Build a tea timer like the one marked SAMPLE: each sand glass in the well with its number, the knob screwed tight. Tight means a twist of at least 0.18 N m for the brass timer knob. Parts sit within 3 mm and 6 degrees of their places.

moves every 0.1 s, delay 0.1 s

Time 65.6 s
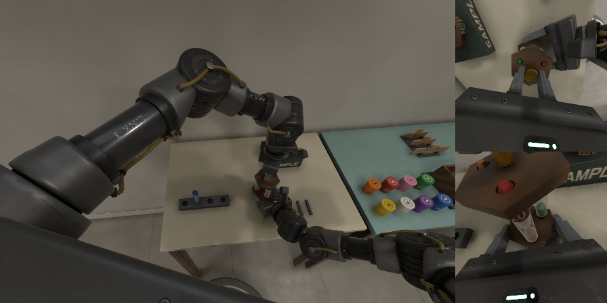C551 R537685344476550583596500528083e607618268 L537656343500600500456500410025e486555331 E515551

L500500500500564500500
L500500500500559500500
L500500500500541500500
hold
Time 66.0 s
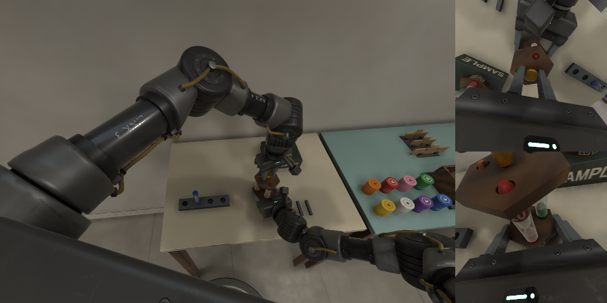C551 R537686344476550583596500528083e607619268 L537657343500600500404500471025e487553331 E515551

hold
hold
L500500500500497500514
L500500500500491500509
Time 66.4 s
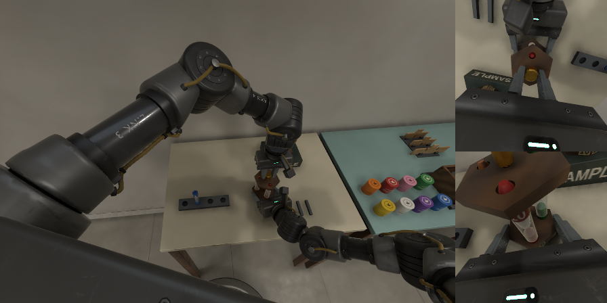C551 R537686344476550583596500528083e607618268 L537657343500600500401500487025e488551330 E515551

L500500500500473500500
L500500500500454500500
L499500500500442500500
L499500500500438500500
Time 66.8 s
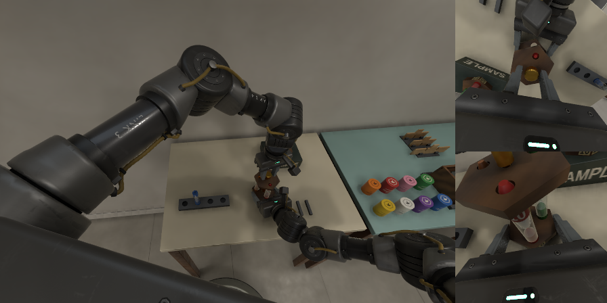C551 R537686344475550583596500528083e607618268 L537657343500600500409500458034e487554331 E515551

L500500500500438500500
L500500499500438500500
L500500500500439500500
L499500500500439500500
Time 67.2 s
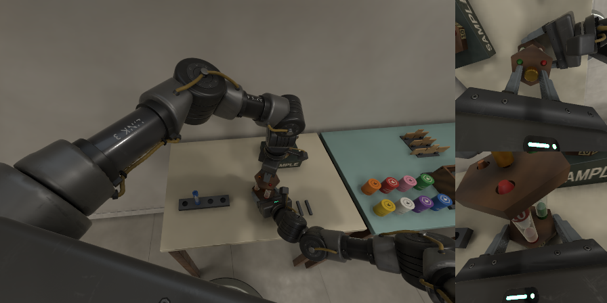C551 R537686344475550583596500528083e607618268 L538656343500600500469500405034e484560332 E515551

L500500500500439500500e498508500
L500500499500438501500e502503499
L500500500500438501500e503500499
L500500500500438500500e502500501
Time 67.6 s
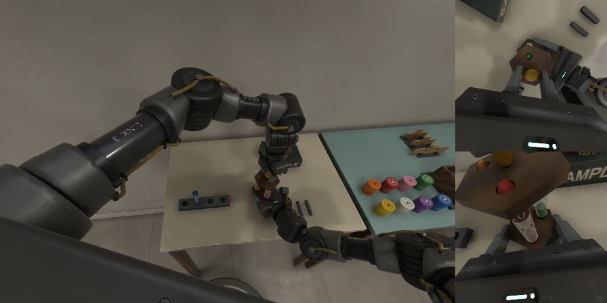C551 R537686344475550583596500528083e607618268 L537657343500600500546500411034e483564332 E515551

L500499500500439500500e498499500
L500500500500439500500e501500500
L500500500500438500500e501500500
L500501500501438500500e500498500
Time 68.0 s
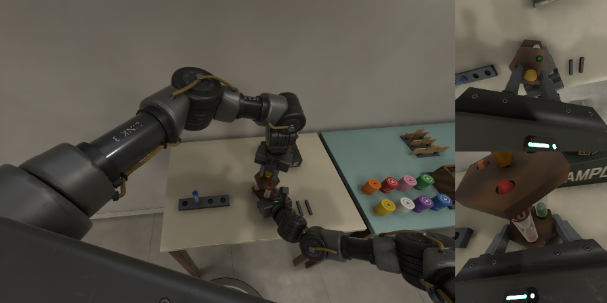C551 R537686344475550583596500528083e607618268 L537656344500600499596500472034e483564332 E515551

L500499500500438500500
L500500500500438501500e501501499
L499500500500438500500e500500500
L500500500500438501500e502499499
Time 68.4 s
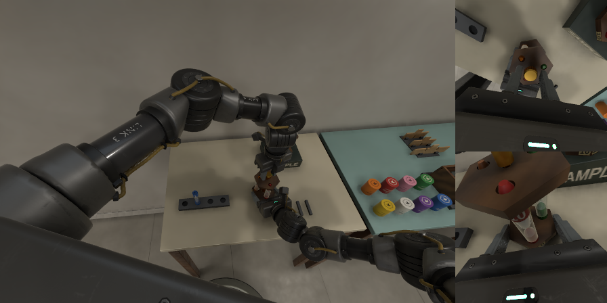C551 R537686344475550583596500528083e607618268 L537656344500600500586500550034e483564332 E515551

L500499500500438500500e500500500
L500501499500438500500e502500500
L500499500500438500500e499497500
L500500500500438500500e500500500
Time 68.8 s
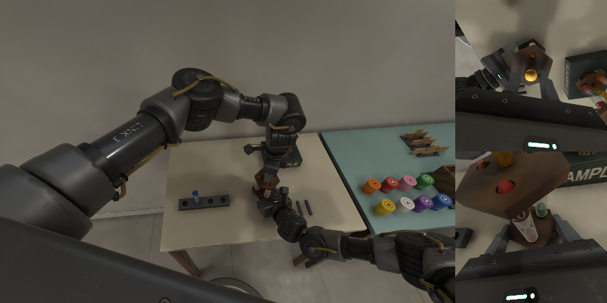C551 R537686344475550583596500528083e607618268 L537657344500600500523500597034e483564332 E515551

L500500500500438500500e500500500
L499501499500442500487e501501501
L499499500500458500500
L499499500500481500500
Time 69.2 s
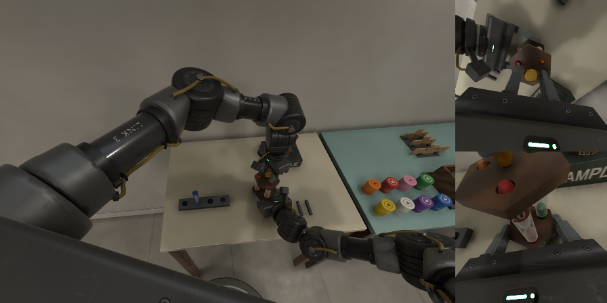C551 R537686344475550583596500528083e607618268 L537657343500600500446500584034e483563332 E515551

L500500500500514500500
L500500500500542500500
L500500500500559500500e505484499
L500500500500564500500
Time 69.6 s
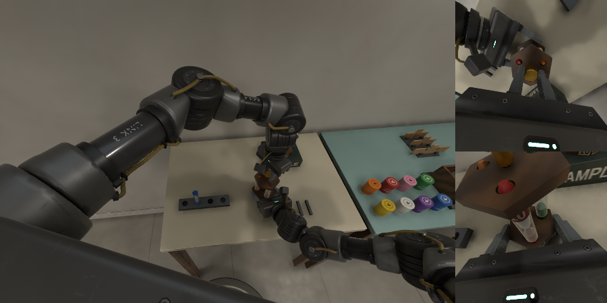C551 R537686344476550583596500528083e607618268 L537657343500600500451500587025e483563332 E515551

L500500500500565500500
L500500500500564500500
L500500500500563500500
L500500500500563500500e502496499
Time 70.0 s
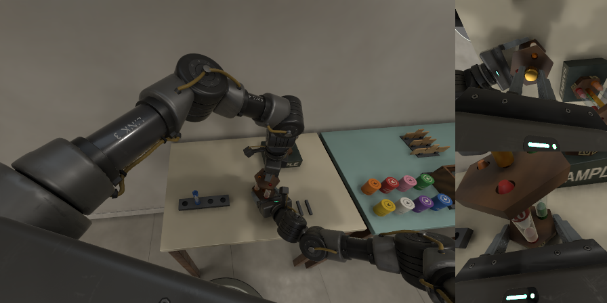C551 R537686344476550583596500528083e607618268 L537657343500600500532500595025e485556332 E515551

L500500500500563500500e500501500
L500500500500563500500e500503501
L500500500500564500500e501500500
L500500500500564500500e501500500
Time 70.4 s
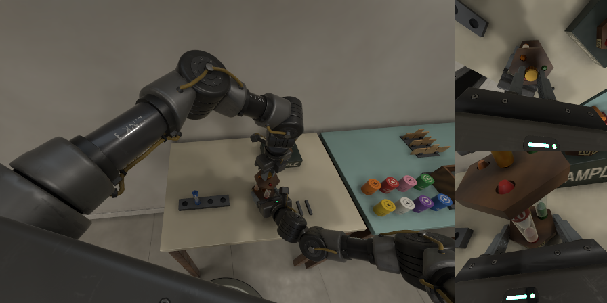C551 R537686344476550583596500528083e607618268 L537657343500600500591500541025e486555331 E515551

L500500500500564500500e501499500
L500500500500563500500e501499500
L500500500500564500500e501499500
L500500500500564500500e500500500
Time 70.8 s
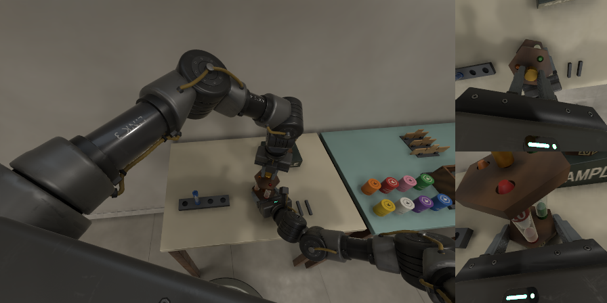C551 R537686344476550583596500528083e607619268 L537657343500600500592500460025e486555331 E515551

L500500500500564500500e501501501
L500500500499564500500e501501500
L500500500499564500500e501501500
L500500500500564500500e501499500
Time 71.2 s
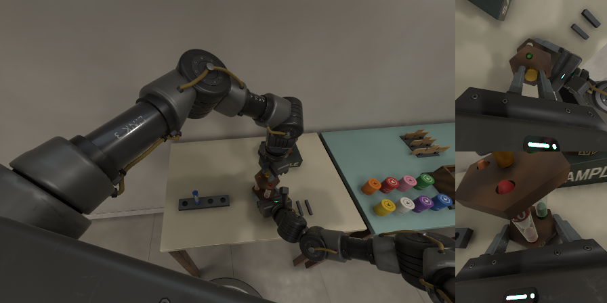C551 R537685344476550583596500528083e607618268 L537657343500600500532500405025e486555331 E515551

L500500500500564500500e501500500
L500500500500564500500e501499500
L500500500499564500500e500502500
L500500500499564500500
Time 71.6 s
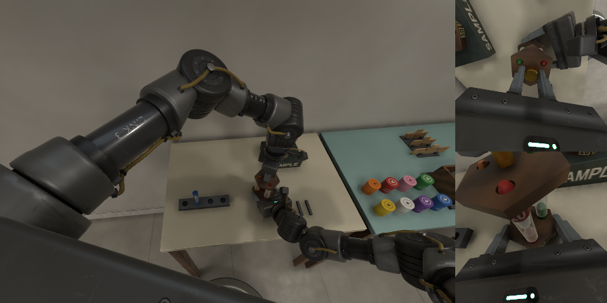C551 R537686344475550583596500528083e607618268 L537657343500600500451500413025e486555331 E515551

L500500500499563500500
L500500500500560500500
L500500500500540500500
L500500500500519500500
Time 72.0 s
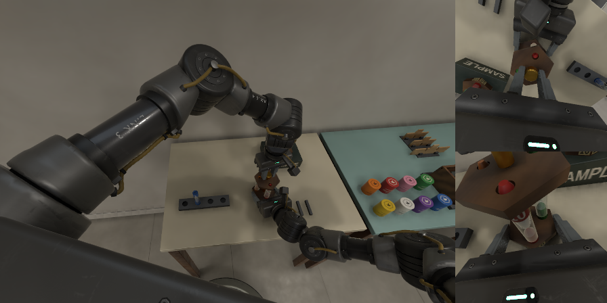C551 R537686344476550583596500528083e607619268 L537657344500600500403500476025e488552330 E515551

hold
L500500500500501500500
hold
hold
L500500500500497500514
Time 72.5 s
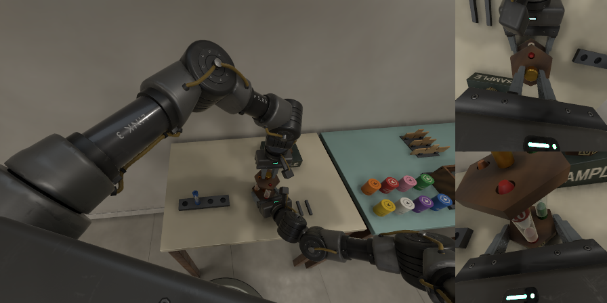C551 R537686344476550583596500528083e607619268 L537657343500600500400500493025e489550330 E515551

L500500500500491500509
L500500500500472500500
L500500500500453500500
L500500500500441500500
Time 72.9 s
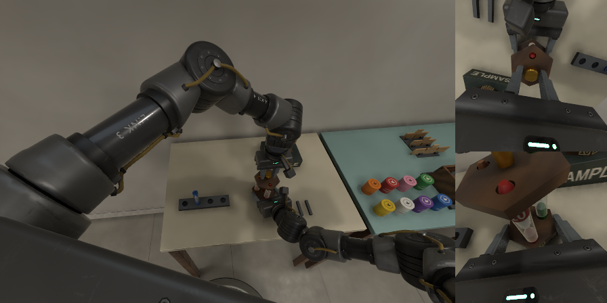C551 R537686344475550583596500528083e607618268 L537657343500600500402500480037e488551330 E515551

L500500500500439500500
L500500500500438500500
L499500500500437500500
L499500499500437501500
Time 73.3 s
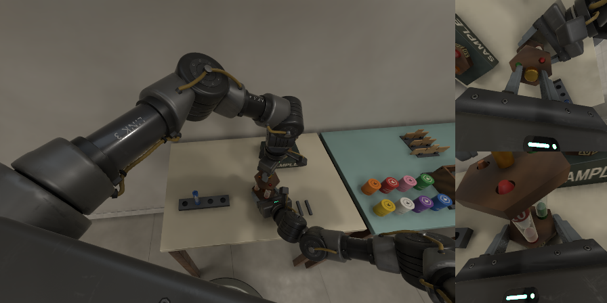C551 R537686344475550583596500528083e607618268 L538657344500600500445500417034e485557332 E515551

L500500500500438501500
L500500499500438500500
L500500500501438500500e498508501
L500500500501438500500e498501500
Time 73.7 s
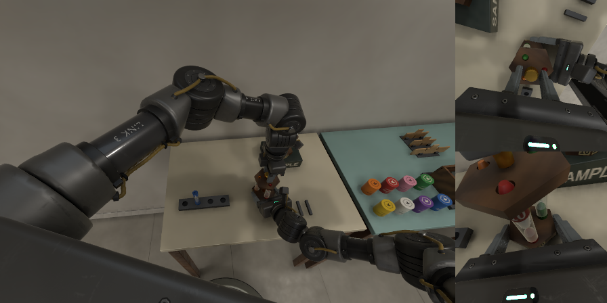C551 R537686344475550583596500528083e607618268 L537657343500600499524500403034e483564332 E515551

L500500500500438500500e501497500
L500499500500438500500
L500500500500438500500e501501500
L500500500500438500500e501499500
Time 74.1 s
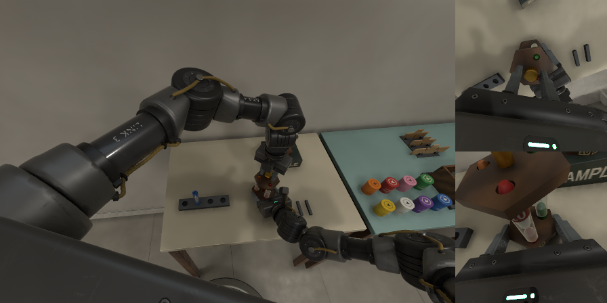C551 R537686344475550583596500528083e607619268 L537657344500600500587500450034e483564332 E515551

L500500500500438500500e500498500
L500500499500438500500e500501500
L500500499500438500500e500499500
L500500500500438500500e502498500
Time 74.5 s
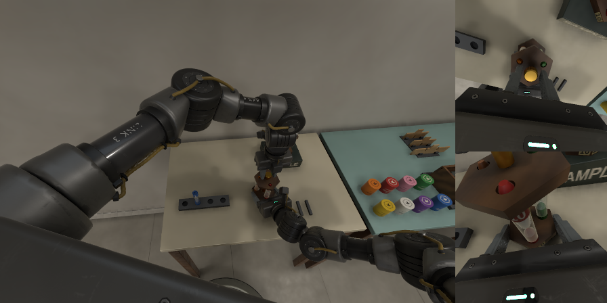C551 R537686344475550583596500528083e607619268 L537657344500600500596500529034e483564332 E515551

L500500500500437501500e500500498
L500500500500437501500e500501498
L500500500500438500500e500500500
L500500500500438500500e499499500
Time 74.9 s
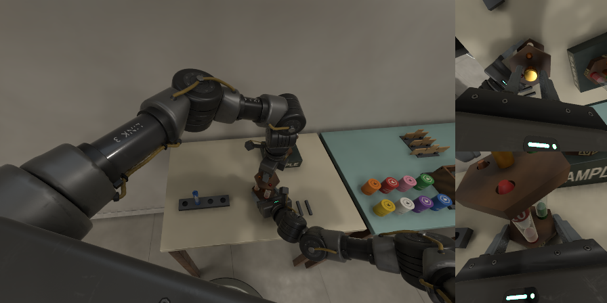C551 R537686344475550583596500528083e607619268 L537657343500600500545500589034e483564332 E515551

L500500500500438500500e500499500
L500499500500438500500e500500500
L500499500500441500487e499501500
L499500500500458500500
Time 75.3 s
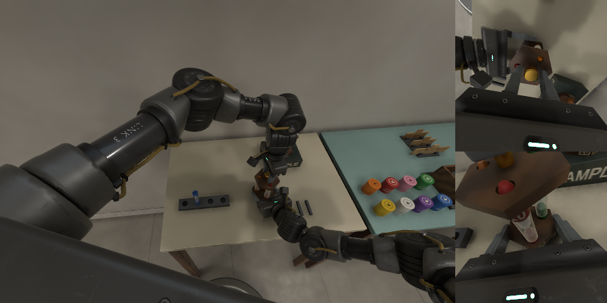C551 R537686344475550583596500528083e607618268 L538657343500600500466500594034e483564332 E515551

Le499498500
L500501500500514500500
L500500500500543500500
L500500500500560500500
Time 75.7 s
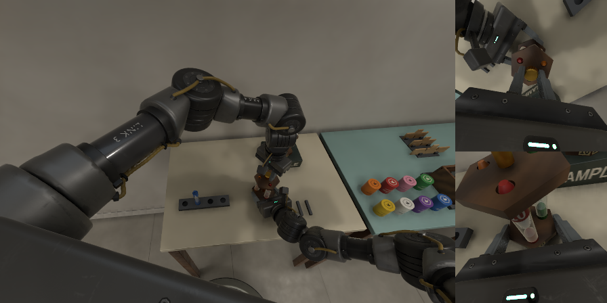C551 R537686344475550583596500528083e607619268 L537657344500600500438500579025e483563332 E515551

L500500500500564500500e506483499
L500500500500564500500
L500500500500564500500
L500500500500564500500e504493499
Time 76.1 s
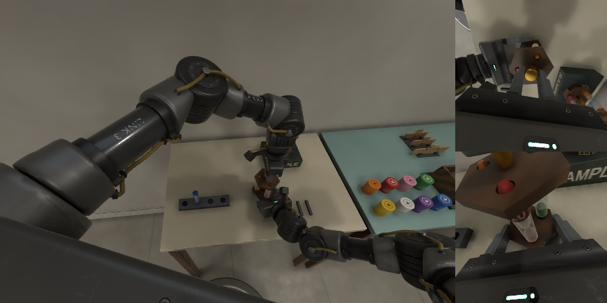C551 R537686344476550583596500528083e607618268 L538657343500600500513500599025e485557332 E515551

L500500500500564500500e501497499
L499500501500563500500e501498500
L500500501500564500500e501501500
L500500501500564500500e501501500
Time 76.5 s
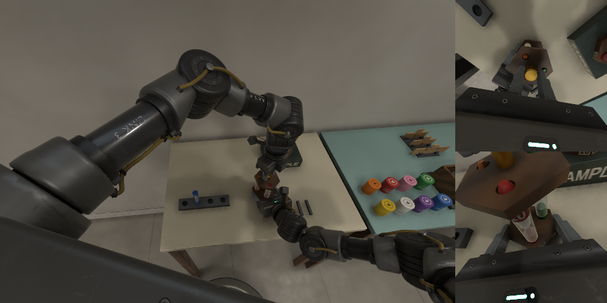C551 R537685344476550583596500528083e607618268 L537656343500600500582500557025e486555331 E515551

L500501500500564500500e500503500
L500501500500564500500e499500499
L500501500500564500500e500499499
L500500500500563500500e499498499
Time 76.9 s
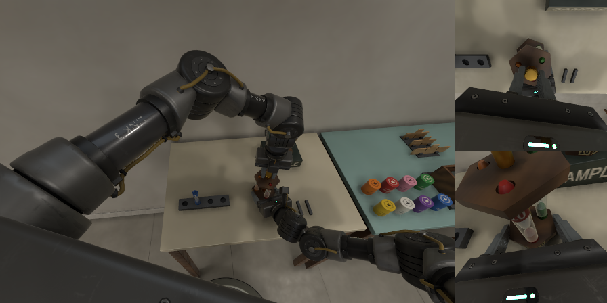C551 R537685344475550583596500528083e607618268 L537657343500600500597500477025e486555331 E515551

L500500500500563500500e500500500
L500500500500564500500e500503501
L500501500499564500500e499502499
L500501500499565500500e502499499
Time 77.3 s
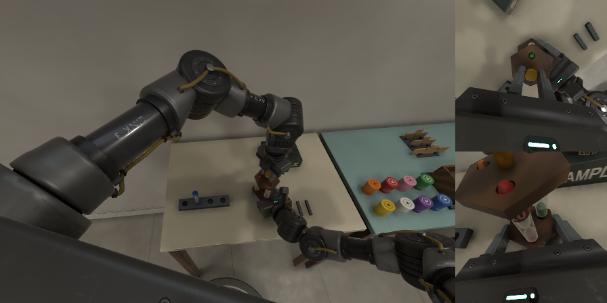C551 R537686344475550583596500528083e607619268 L537657343500600500549500413025e486556331 E515551

L500500500499564500500e501497499
L501500500500564500500e501500500
L501500500500564500500e499503500
L500500500499564500500
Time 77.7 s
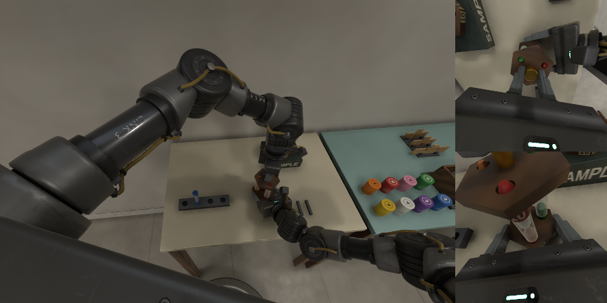C551 R537685344475550583596500528083e607618268 L537656343499600500468500405025e486555331 E515551

L500501500499564499500
L500501499499564500500
L500500499500560500500
L500500500500541500500
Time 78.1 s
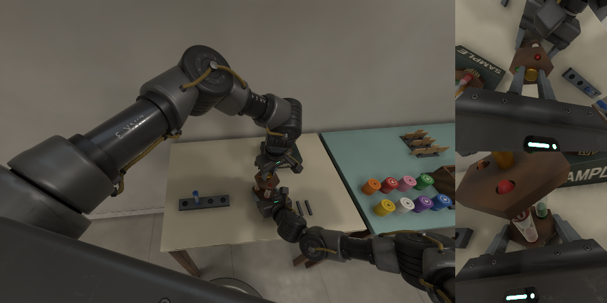C551 R537686344476550583596500528083e607619268 L537657344500600500408500461025e488552331 E515551

hold
L500500500
hold
hold
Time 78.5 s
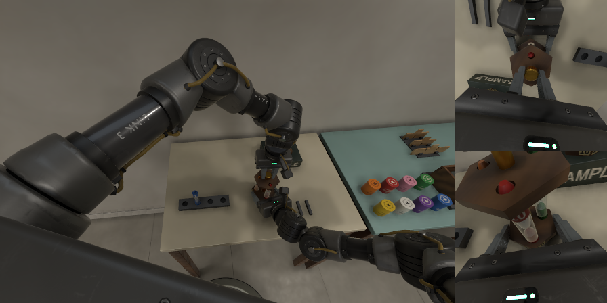C551 R537686344475550583596500528083e607619268 L537657343500600500400500496025e489549329 E515551

L500500500500497500514
L500500500500491500509
L500500500500472500500
L500500500500453500500
L500500500500441500500
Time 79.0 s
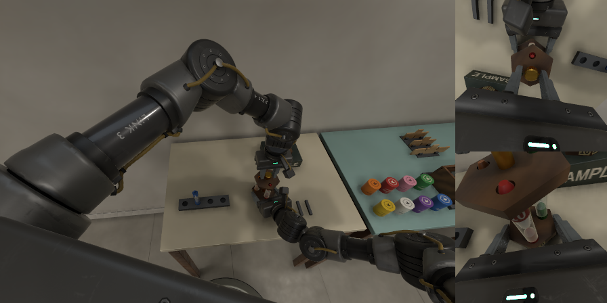C551 R537686344475550583596500528083e607619268 L537657343500600500402500482034e489550330 E515551

L500500500500437500500
L500500500500438501500
L500500500500438501500
L500500500500438500500
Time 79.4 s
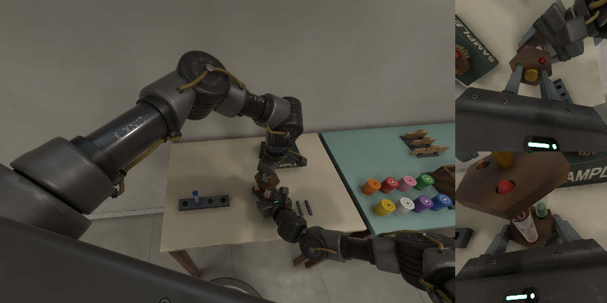C551 R537686344475550583596500528083e607618268 L538657343500600499444500417034e486557331 E515551

L499501499501437500500
L499500500501437500500
L500500500500437500500e499511501
L500500500500438500500
